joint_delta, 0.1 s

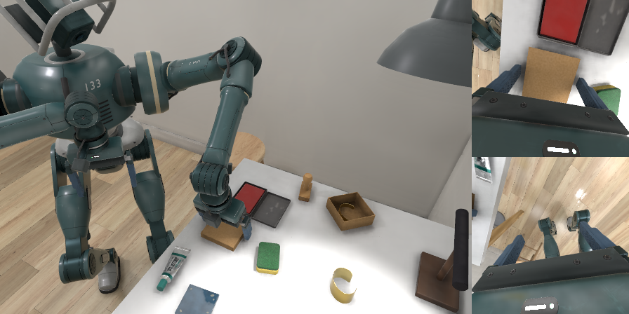R joints 101 5 -82 98 -78 97 -85, 346 64 130, 0 0 -100, 0 -100 0, 110. L joints -55 141 33 94 -64 75 -10, 453 326 22, -19 20 -96, 71 71 0, 110. Torso joints 222. Camera 992 193 679, -75 22 -62, 28 96 0

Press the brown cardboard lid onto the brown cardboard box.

L496502499500499495502494
